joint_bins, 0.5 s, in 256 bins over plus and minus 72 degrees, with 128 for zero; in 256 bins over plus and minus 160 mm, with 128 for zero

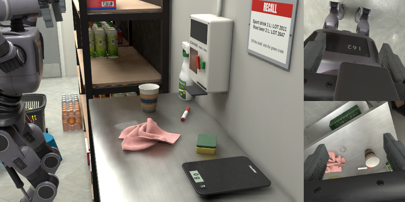R joints 20 140 17 92 -32 110 -146, 256 -368 399, 13 6 -99, 30 95 10, 94. L joints 163 -6 -115 57 -14 110 -120, 279 -23 415, 0 0 -100, 0 -100 0, 94. Torso joints 348. Camera 346 -1802 562, 19 92 -34, 98 -21 -1

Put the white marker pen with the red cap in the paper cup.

147 107 102 124 105 109 176 255 128 128 128 128 128 128 128 255 128
